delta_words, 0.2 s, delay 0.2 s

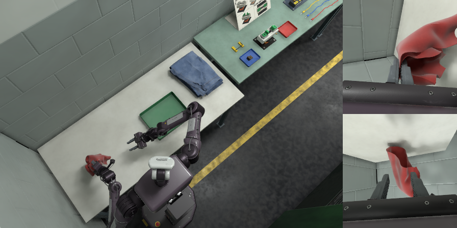R -276 1993 524, -81 50 -30, 35 0 -94, 44. L -502 1915 388, -64 55 53, 43 83 -35, 4. Base. Camera 2206, 1 93 36, 100 -1 0

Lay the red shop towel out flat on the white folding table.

R right 16 up 5 away 13 tipnear 2 cw 1 tipleft 6 L right 6 up 37 away 36 tipaway 1 cw 5 tipleft 1 open 1 B500500500
